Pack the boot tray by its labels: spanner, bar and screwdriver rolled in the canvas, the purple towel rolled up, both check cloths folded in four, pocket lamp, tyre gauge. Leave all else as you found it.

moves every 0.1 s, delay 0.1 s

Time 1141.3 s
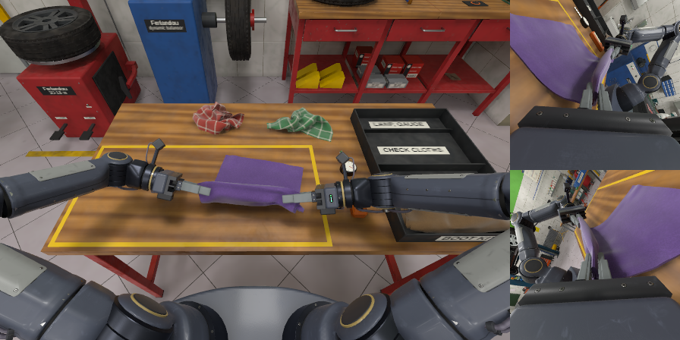C552 R518633328405530509530575559010e605557282 L470633333595529491518424437009e381573281 E500552

R503500500483505503500 L498500501483495501500
R503500500483505503500 L498500500483495501500
R502501500483505503500 L498500500483495501500
R502501500483506503500 L497501501482495501500
R502500501483506503500 L497501501482495501500
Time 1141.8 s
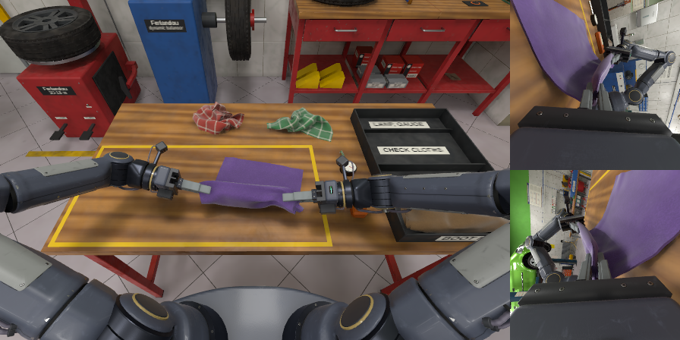C552 R518633328404527508528592528010e604557284 L470633334596527490523409466008e384571284 E500552

R502500501482505502500 L498501500483495501500
R502501501482505502500 L498500501483494501500
R503501500483506503500 L497500501482494501500
R503500500483506503500 L497500501482495501500
R502500500483505502500 L497501501483495501500
